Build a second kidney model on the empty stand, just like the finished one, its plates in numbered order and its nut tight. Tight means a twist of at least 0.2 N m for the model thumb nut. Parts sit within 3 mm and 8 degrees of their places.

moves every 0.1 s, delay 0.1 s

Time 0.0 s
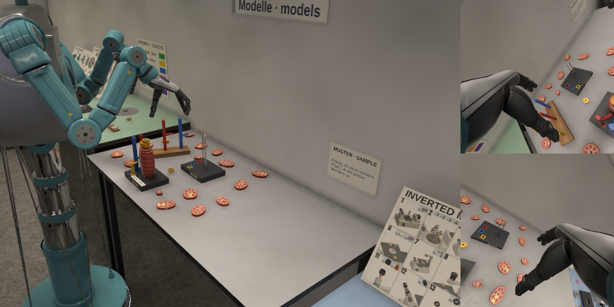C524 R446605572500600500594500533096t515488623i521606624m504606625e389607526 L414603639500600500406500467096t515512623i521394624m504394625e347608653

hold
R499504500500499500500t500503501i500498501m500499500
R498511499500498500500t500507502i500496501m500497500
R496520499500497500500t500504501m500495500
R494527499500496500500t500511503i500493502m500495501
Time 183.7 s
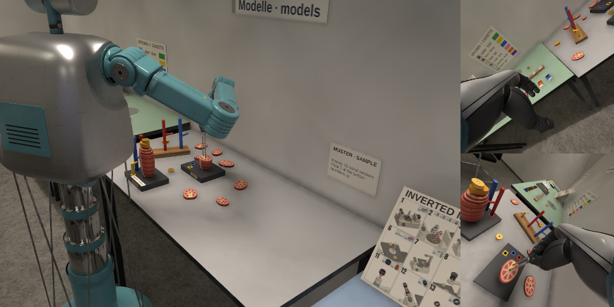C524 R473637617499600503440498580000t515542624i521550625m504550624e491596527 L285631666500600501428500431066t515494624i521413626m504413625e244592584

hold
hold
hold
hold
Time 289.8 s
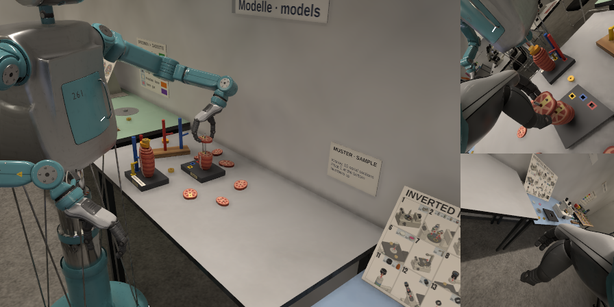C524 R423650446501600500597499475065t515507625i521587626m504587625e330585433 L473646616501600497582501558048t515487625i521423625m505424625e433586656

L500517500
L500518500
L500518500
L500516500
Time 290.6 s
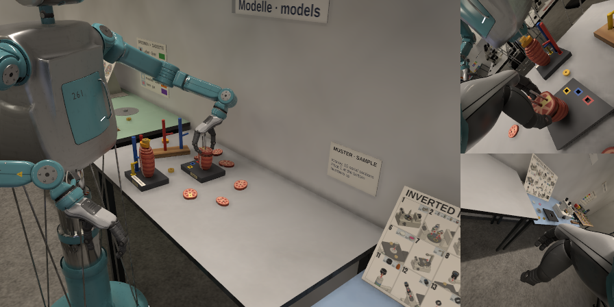C524 R423650446501600500597499475065t515507625i521587626m504587625e330585433 L473657616501600498582501557048t515487625i521423625m505424625e433590652

L500500500
hold
Lt501489499i500506500m500503500
Lt500496500i500502500m500501500
Lt500501500i500499500m500499500
Lt500502500
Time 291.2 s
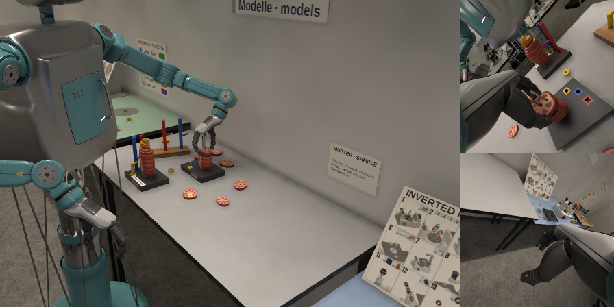C524 R423650446501600500597499475065t515507625i521587626m504587625e330585433 L473657616501600498582501557050t515488625i521422625m505423626e433590652

Lt500502500i500498500m500498500
Lt500502500i500498500m500498500
Lt500505500i500495500m500493500
Lt500507500i500491500m500489500
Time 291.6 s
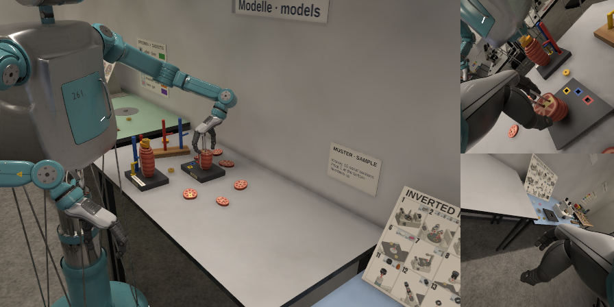C524 R423650446501600500597499475065t515507625i521587626m504587625e330585433 L473657616501600498582501557056t515491625i521419625m505420626e433590652

Lt500505500
Li500495500
hold
Lm499500500
L500499500
L500493500
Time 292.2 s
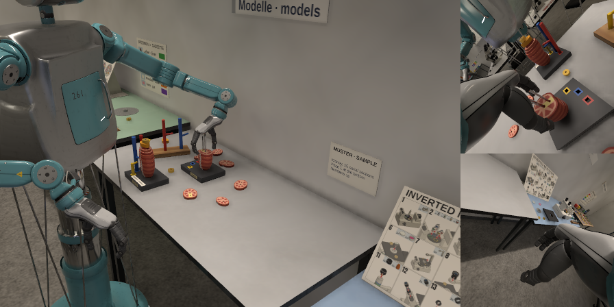C524 R423650446501600500597499475065t515507625i521587626m504587625e330585433 L473657616501600498582501557069t514496625i521412625m504411626e433590652

L500486500
L501478501501500500500
L501472501
L500464501
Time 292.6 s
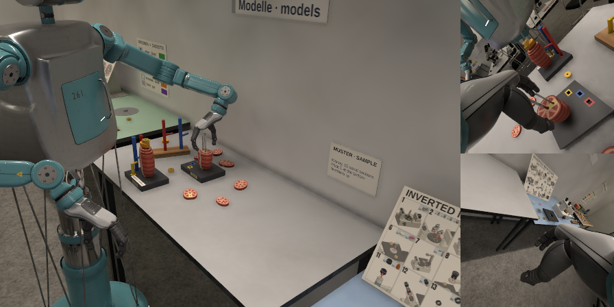C524 R423650446501600500597499475065t515507625i521587626m504587625e330585433 L473650617501600498582500557069t514496625i521412625m504411626e433587655

L500459500501500501500
L500462499
L500471499e503487505
L500479500
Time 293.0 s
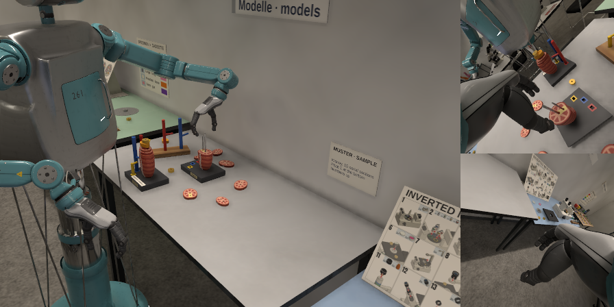C524 R423650446501600500597499475065t515507625i521587626m504587625e330585433 L473634616501600499582500557069t515496625i521412625m504411626e433582658

L500486500
L500493499
L500498500501500500500
L500500500
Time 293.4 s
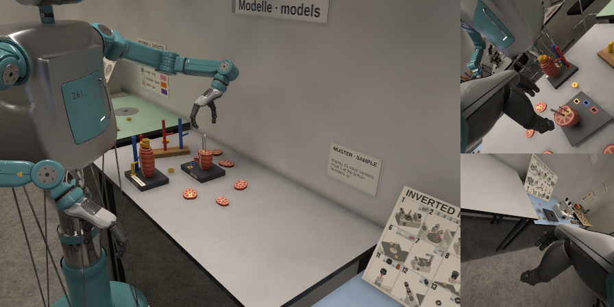C524 R423650446501600500597499475065t515507625i521587626m504587625e330585433 L473629616500600500582500557069t515496625i521412625m504411626e434580659

hold
L500500499
L498502493500502500500
L496504485500504500500t501499500
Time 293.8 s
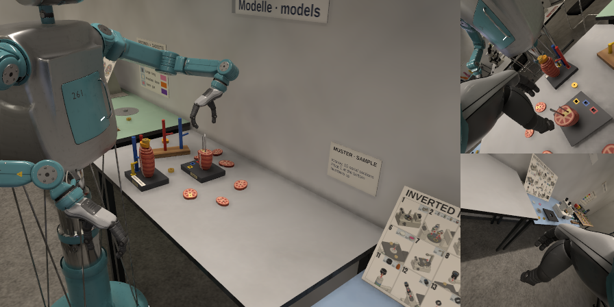C524 R423650446501600500597499475065t515507625i521587626m504587625e330585433 L473630616501600500582499557069t515496625i521412625m504411626e434580659

L494506475500505501500t501497500i500503500m500501499
L493507467499507501500t500499500i500501500m500501500
L491508460499509500500
L489510457500509500500i500499500
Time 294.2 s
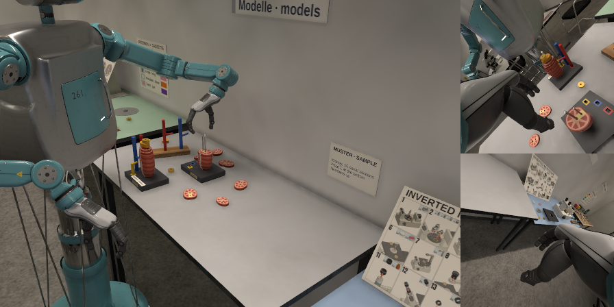C524 R423650446501600500597499475065t515507625i521587626m504587625e330585433 L470633602500600500588500548067t515494625i521413625m504412625e437584651

L489511455500509500500
L489512455500510500500
L489519459500510500500
L490527465499510500500
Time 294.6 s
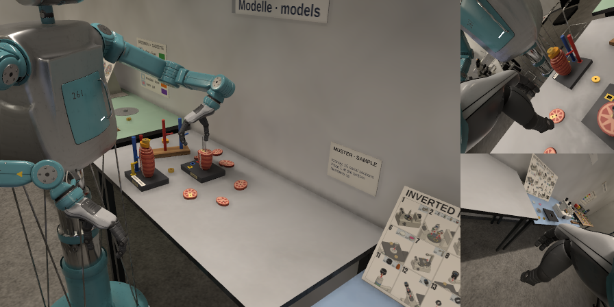C524 R423650446501600500597499475065t515507625i521587626m504587625e330585433 L465639584500600500594500535067t515494625i521412625m504412626e441590638

L491536474499509500500
L493543483500509500500
L494547490500508500500
L494547494500507500500
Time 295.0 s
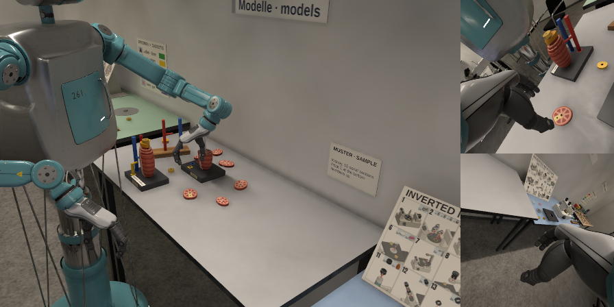C524 R423650446501600500597499475065t515507625i521587626m504587625e330585433 L462656575499600500597501522067t515494625i521412625m504412626e440596626

L495545496500505500500
L497541497500504499500
L499534498
L501525499
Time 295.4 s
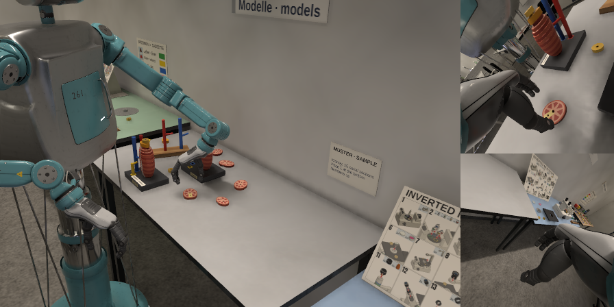C524 R423650446501600500597499475065t515507625i521587626m504587625e330585433 L460674574499600500599501516067t515494625i521412625m504412626e438600617

L501516500
L501509500
hold
hold
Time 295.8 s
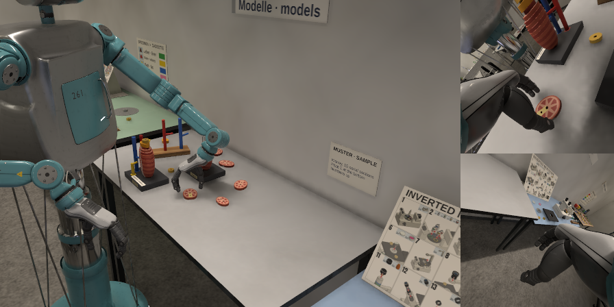C524 R423650446501600500597499475065t515507625i521587626m504587625e330585433 L461678574499600500599501516067t515494625i521412625m504412626e437601613

L500500500
hold
Lt500498500i500502500m500502500
L500503500500502500500m500501500
L499506499500503500500t501493500i500505500m500503499
L499507498t500499500i500501500m500501500
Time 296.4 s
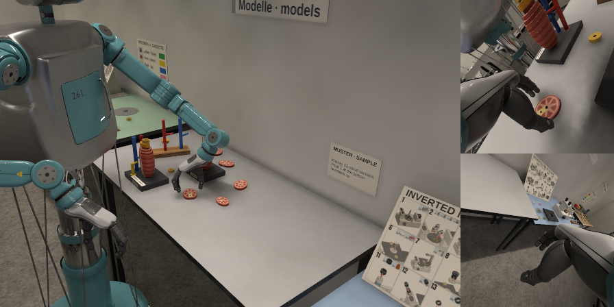C524 R423650446501600500597499475065t515507625i521587626m504587625e330585433 L461679574499600500599501515064t515493625i521414625m504413626e437601612

L499508499500501500500i500499500
L500508500
L500507500
L500505500
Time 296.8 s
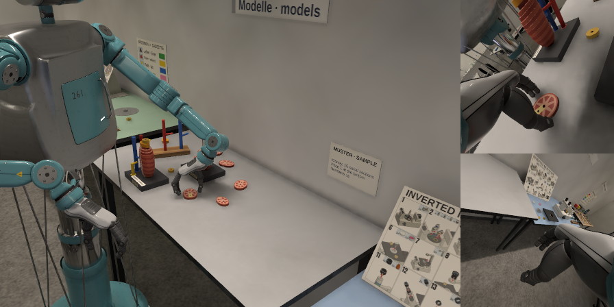C524 R423650446501600500597499475065t515507625i521587626m504587625e330585433 L460682574499600500599501513063t515492625i521414625m504414626e437601608

L500504500
hold
L501501499
hold
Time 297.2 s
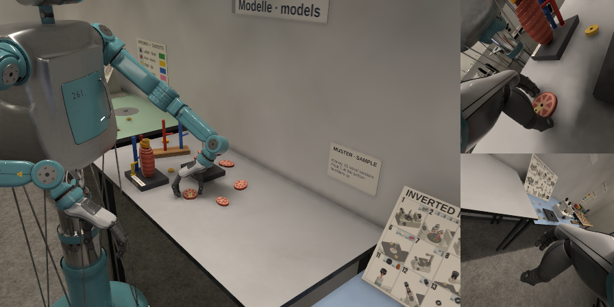C524 R423650446501600500597499475065t515507625i521587626m504587625e330585433 L460684574499600500599501513063t515492625i521414625m504414626e437601607

hold
hold
Lt500496500i500505500m500505500
hold
Lt500496500i500505500m500505500
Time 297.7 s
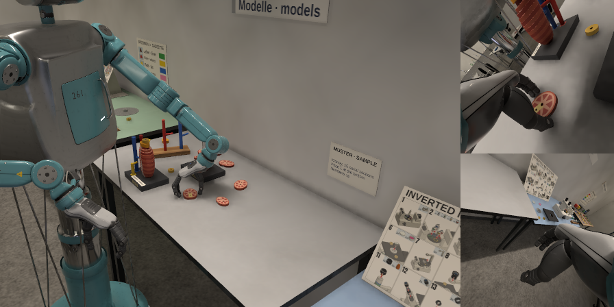C524 R423650446501600500597499475065t515507625i521587626m504587625e330585433 L461684573499600500599501513059t515491625i521417625m504416626e437601607

Lt500496500i500505500m500505500
Lt500496500i500505500m500505500
Lt500496500i500505500m500506500
Lt500501500i500499500m500506500
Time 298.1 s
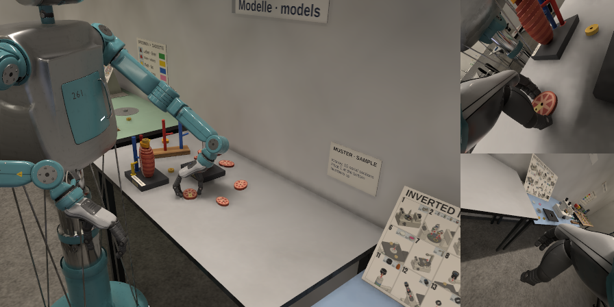C524 R423650446501600500597499475065t515507625i521587626m504587625e330585433 L461684573499600500599501513051t515488625i521422625m504422626e437601607

Lt500498500i500501500m500501500
Lt500492499i500504499m500501499
Lt501486499i500508499m500502499
Lt501485498i500508499m500504499
Lt501485498i500509499m500506499
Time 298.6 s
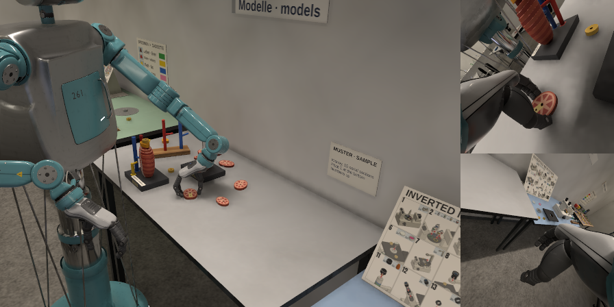C524 R423650446501600500597499475065t515507625i521587626m504587625e330585433 L461684574499600500599501513049t515487625i521423625m504423625e437601607

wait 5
L500499500
hold
L500499501
L500498501
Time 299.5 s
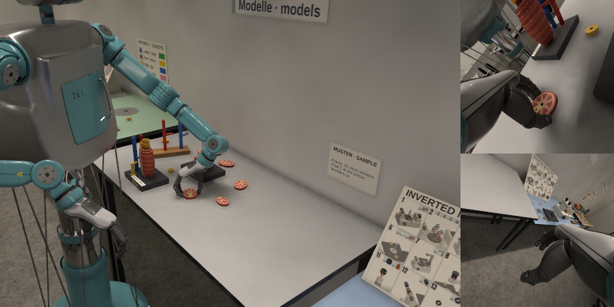C524 R423650446501600500597499475065t515507625i521587626m504587625e330585433 L461684574499600500599501513048t515486624i521423625m504424625e437601607

L500497500
L500495499
L500494500
L500493501
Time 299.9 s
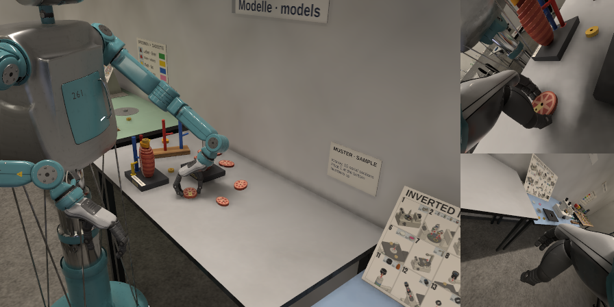C524 R423650446501600500597499475065t515507625i521587626m504587625e330585433 L461682574499600500599501513048t515486624i521423625m504424625e437601610

hold
hold
hold
L500493499500499500500
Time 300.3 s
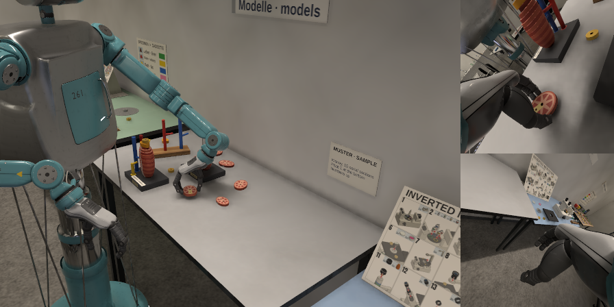C524 R423650446501600500597499475065t515507625i521587626m504587625e330585433 L461681574499600500599501513048t515486624i521423625m504424625e437601611

L501485500500497500500e504496516
L501477501500496500500
L502471501500494500500
L503465502499491501500
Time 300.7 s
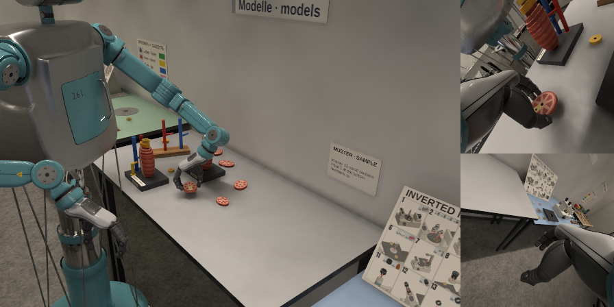C524 R423650446501600500597499475065t515507625i521587626m504587625e330585433 L461673574500600500598500518048t515486624i521423625m504424625e439599619

L504462503499489501500
L506465505500485500500
L508471505500482500500
L510479505500481501500
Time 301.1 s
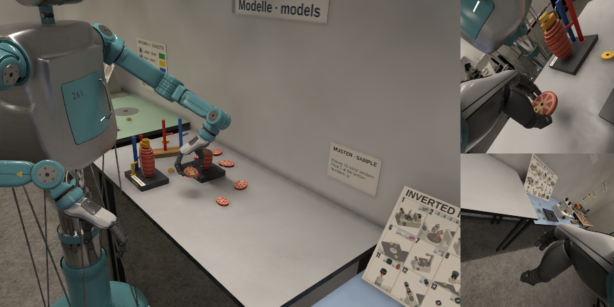C524 R423650446501600500597499475065t515507625i521587626m504587625e330585433 L463658575500600500593500536048t515486624i521423625m504424625e439596630

L511484505500481501500
L511486505500481500500
L510487506500481500500
L510487506500481500500
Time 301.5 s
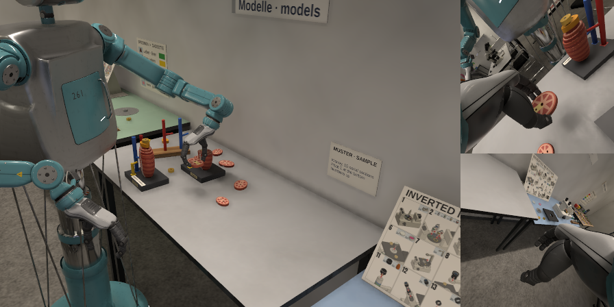C524 R423650446501600500597499475065t515507625i521587626m504587625e330585433 L468651577500600500579500561048t515486624i521423625m504424625e438595637

L510488506500481500500
L511488507500482500500e496494518
L511488507500482500500
L511487507500481499500
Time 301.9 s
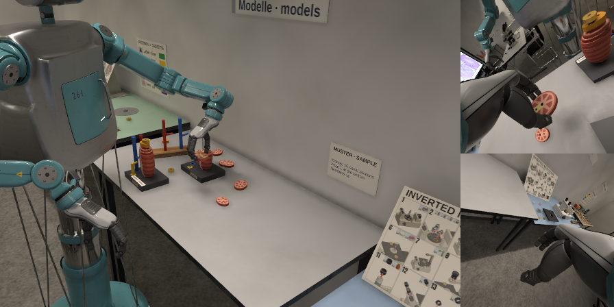C524 R423650446501600500597499475065t515507625i521587626m504587625e330585433 L472646580500600500560500580048t515486624i521423625m504424625e436593643

L510486506500481500500
L510486506500481500500
L510488505500481500500
L509489506500481500500
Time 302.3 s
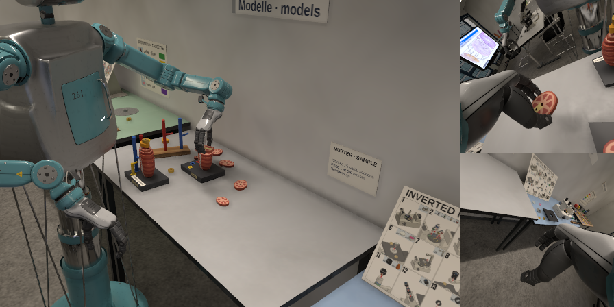C524 R423650446501600500597499475065t515507625i521587626m504587625e330585433 L477640583500600500535500594048t515486624i521423625m504424625e434592650

L507490508500481500500
L505492509499481499500
L504495510499481499500
L503496511500481500500
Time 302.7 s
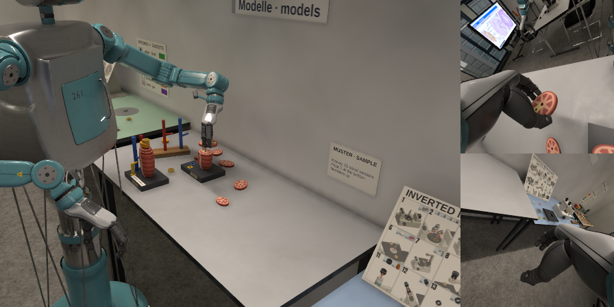C524 R423650446501600500597499475065t515507625i521587626m504587625e330585433 L480636586501600500507500600048t515486624i521423625m504424625e429590657

L503496512500481500500
L502497512500482500500
L501497512500482500500
L502496512500481500500
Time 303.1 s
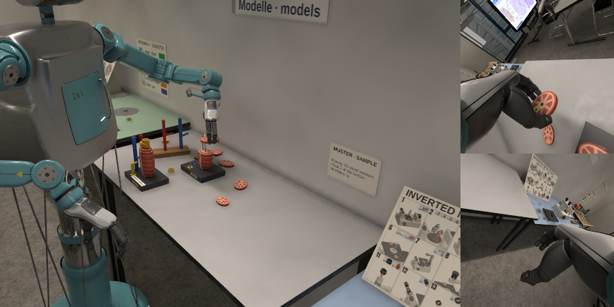C524 R423650446501600500597499475065t515507625i521587626m504587625e330585433 L481635591500600500480500598048t515486624i521423625m504424625e424588663

L502496512500481500500
L502496512500481500500
L502496512500481500500
L501497512500481500500
